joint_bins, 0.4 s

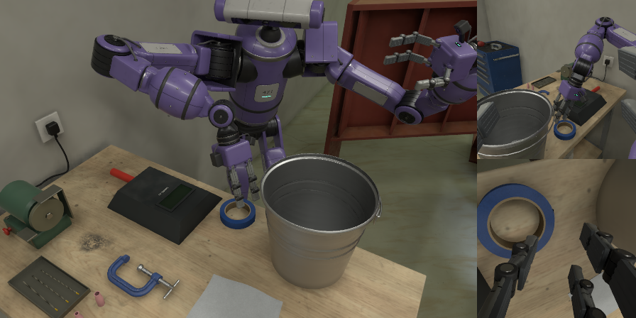R joints 129 93 -114 137 -106 53 -35, 492 -198 110, 35 13 -93, 87 33 38, 44. L joints 67 56 19 92 -48 91 -20, 523 199 471, -2 -100 -8, -97 0 23, 128. Torso joints 455. Camera 1252 -380 833, -78 18 -60, 23 97 -1

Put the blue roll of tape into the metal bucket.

113 121 126 126 109 120 140 88 128 128 128 128 128 128 128 255 128
